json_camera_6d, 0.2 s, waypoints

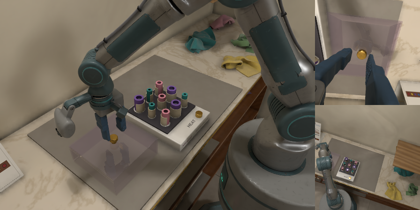R -157 94 792, -1 76 65, -75 43 -51, 42. Camera 727, 1 -76 -65
{"arm": {"position": [-0.157, 0.094, 0.792], "rotation": [0.664, 0.496, -0.560, -0.748, 0.426, -0.509], "gripper": 0.042}}

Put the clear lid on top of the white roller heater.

{"arm": {"position": [-0.158, 0.106, 0.803], "rotation": [0.663, 0.497, -0.560, -0.749, 0.425, -0.508], "gripper": 0.042}}
